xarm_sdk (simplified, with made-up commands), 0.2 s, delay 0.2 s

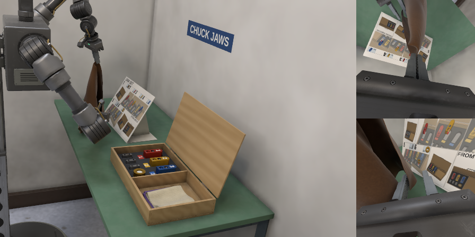R 444 90 135, 54 81 -24, 83 -56 0, 32. L 405 141 427, 28 20 -94, -36 93 9, 2. Base. Camera -55 -1774 880, 43 83 -35, 90 -42 12
right.set_servo_cartesian([444.4, 90.0, 135.4, -179.1, -76.2, 55.3])
right.set_gripper_position(246)
left.set_servo_cartesian([404.7, 141.0, 426.8, 174.8, 19.4, -160.7])
left.set_gripper_position(15)
base.move(0.0, 0.0, 0.0)

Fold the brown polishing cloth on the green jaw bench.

right.set_servo_cartesian([444.3, 90.2, 135.6, -179.3, -76.2, 55.4])
left.set_servo_cartesian([404.6, 140.8, 426.9, 174.8, 19.4, -160.7])
left.set_gripper_position(0)
base.move(-0.1, 0.0, 0.0)
